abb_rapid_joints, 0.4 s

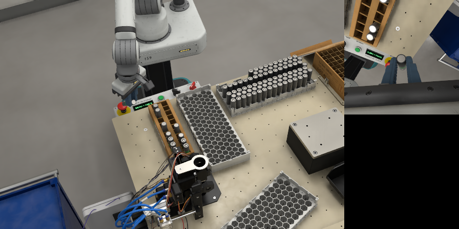R joints 14 22 104 -7 59 -50, 531 -138 148, -10 -9 -99, 65 -76 0, 17. Torso joints 430. Camera 1484 -107 1144, -65 6 -76, 21 97 -9
MoveAbsJ [13.5,22.2,103.8,-7.3,58.9,-49.9], vmax, fine, tool0;
g_MoveTo 16.9;
Set_torso [430.0];

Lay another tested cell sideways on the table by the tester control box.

MoveAbsJ [12.2,29.6,96.4,-15.4,70.5,-36.4], vmax, fine, tool0;
g_MoveTo 0.1;
